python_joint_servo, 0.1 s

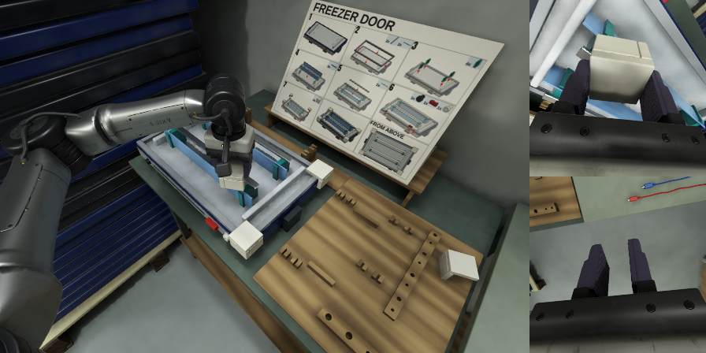R joints 122 78 -74 141 111 -104 66, 303 -320 384, 39 0 -92, -1 -100 0, 25. L joints 80 69 -72 110 -90 100 73, 463 390 202, -1 0 -100, -54 84 1, 57. Torso joints 306. Base. Head 44 48. Camera 217 54 626, 48 46 -74, 69 -72 0
right.servo_j([2.126, 1.358, -1.289, 2.457, 1.933, -1.815, 1.153])
right.gripper.move(0.025)
left.servo_j([1.403, 1.206, -1.250, 1.920, -1.564, 1.752, 1.277])
left.gripper.move(0.057)
torso.move(0.306)
base.move(0.000, 0.000, 0.000)
head.move(0.761, 0.840)

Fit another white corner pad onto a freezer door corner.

right.servo_j([2.125, 1.358, -1.290, 2.459, 1.931, -1.815, 1.154])
left.servo_j([1.383, 1.307, -1.235, 1.870, -1.566, 1.741, 1.059])
left.gripper.move(0.047)
head.move(0.759, 0.840)
